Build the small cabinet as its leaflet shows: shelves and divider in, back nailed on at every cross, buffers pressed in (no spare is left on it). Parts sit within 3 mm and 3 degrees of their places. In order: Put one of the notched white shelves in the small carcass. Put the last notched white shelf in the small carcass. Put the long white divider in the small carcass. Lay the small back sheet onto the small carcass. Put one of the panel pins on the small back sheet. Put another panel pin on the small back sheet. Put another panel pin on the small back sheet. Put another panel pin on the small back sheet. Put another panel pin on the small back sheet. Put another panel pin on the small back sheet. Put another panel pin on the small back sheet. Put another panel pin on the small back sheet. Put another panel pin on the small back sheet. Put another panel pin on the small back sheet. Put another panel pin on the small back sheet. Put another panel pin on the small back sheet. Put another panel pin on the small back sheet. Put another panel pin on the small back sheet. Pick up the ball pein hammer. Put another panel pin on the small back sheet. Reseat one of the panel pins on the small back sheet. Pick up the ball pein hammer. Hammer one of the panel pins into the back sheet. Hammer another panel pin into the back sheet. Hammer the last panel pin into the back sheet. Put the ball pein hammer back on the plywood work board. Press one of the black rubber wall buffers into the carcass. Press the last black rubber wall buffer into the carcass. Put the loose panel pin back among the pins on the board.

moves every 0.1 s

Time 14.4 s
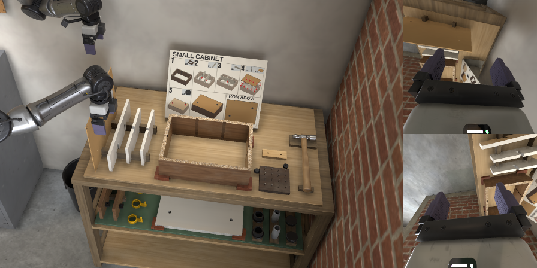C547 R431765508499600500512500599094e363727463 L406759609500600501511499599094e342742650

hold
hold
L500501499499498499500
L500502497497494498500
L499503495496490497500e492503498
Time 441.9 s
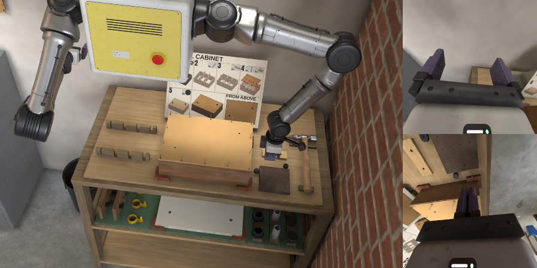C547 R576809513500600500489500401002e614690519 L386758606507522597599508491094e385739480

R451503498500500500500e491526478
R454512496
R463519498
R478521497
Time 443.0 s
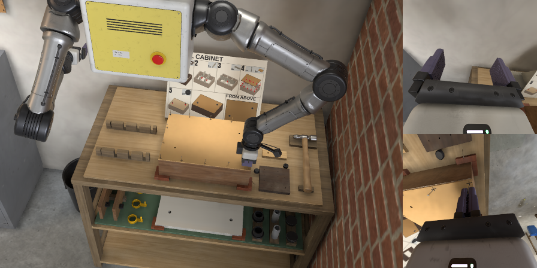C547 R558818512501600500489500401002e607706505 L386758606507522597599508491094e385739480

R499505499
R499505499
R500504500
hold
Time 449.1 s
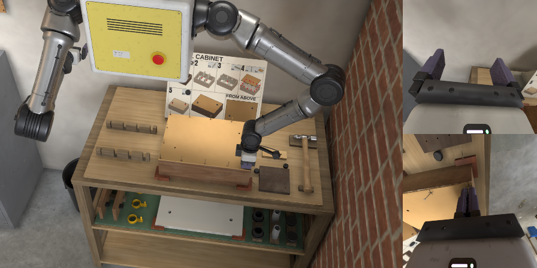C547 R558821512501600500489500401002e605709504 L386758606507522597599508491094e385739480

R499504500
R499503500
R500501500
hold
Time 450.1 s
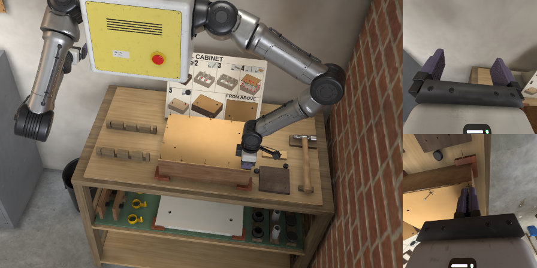C547 R558821512501600500489500401006e606709504 L386758606507522597599508491094e385739480

hold
hold
hold
hold
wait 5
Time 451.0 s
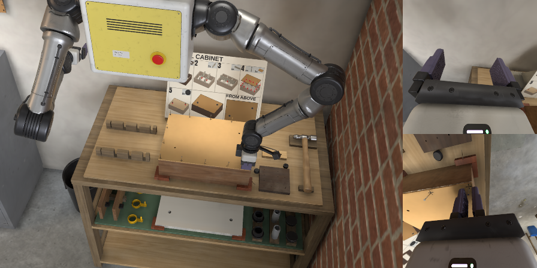C547 R558821512501600500489500401012e606709504 L386758606507522597599508491094e385739480

R499490500
R497479501
R486477509
R473483517
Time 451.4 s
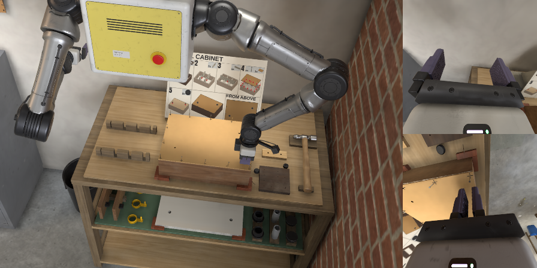C547 R554814514501600500489500401012e607706506 L386758606507522597599508491094e385739480

R462491523
R459497525
R458500526
R457501527500500500497
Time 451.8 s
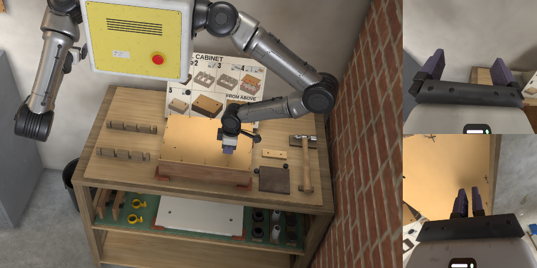C547 R538812525501600500489500401012e602717502 L386758606507522597599508492094e385739480

R458500527500500500506e475540497
R458500527500500500490
R458500527
R456500526500500500492
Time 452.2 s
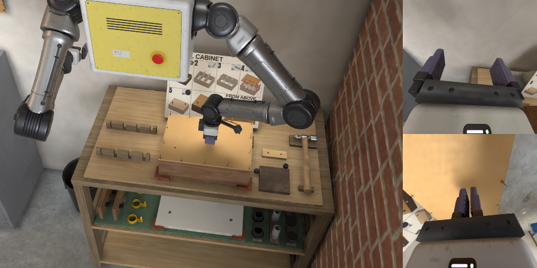C547 R520812536501600500489500401003e590734502 L386758606507522597599508492094e385739480

R457500527
R457500527
R458500527
R458499527
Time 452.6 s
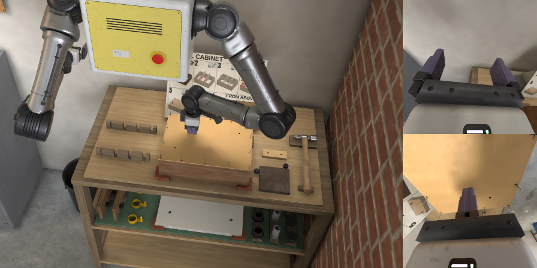C547 R505812546501600500489500401000e574750505 L386758606507522597599508492094e385739480

R458500527
R458500526
R458502526
R461504525
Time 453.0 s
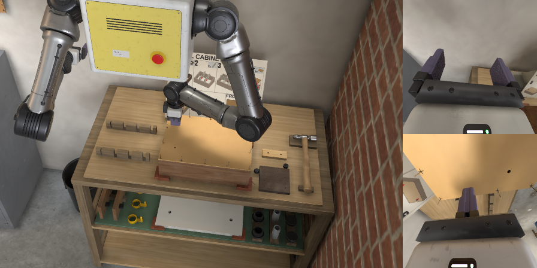C547 R486813558501600500489500401000e557762512 L386758606507522597599508492094e385739480

R469508520
R480510513
R491508506
hold
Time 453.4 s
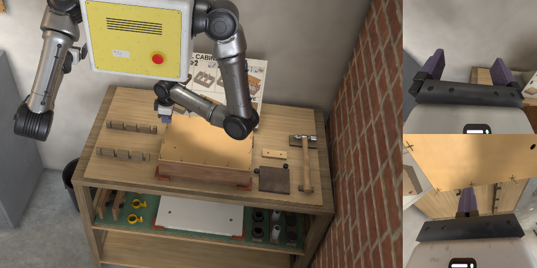C547 R479816563501600500489500401000e547767518 L386758606507522597599508492094e385739480

hold
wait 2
R500501500
R500503500
R500504500
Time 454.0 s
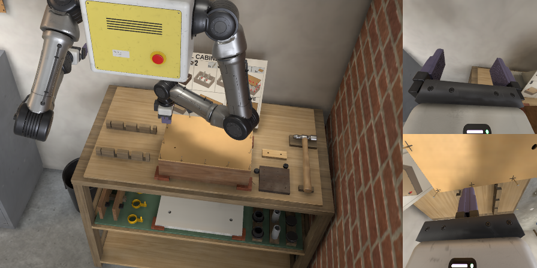C547 R479816563501600500489500401000e547767518 L386758606507522597599508491094e385739480

R500504500
hold
hold
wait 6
R500501500
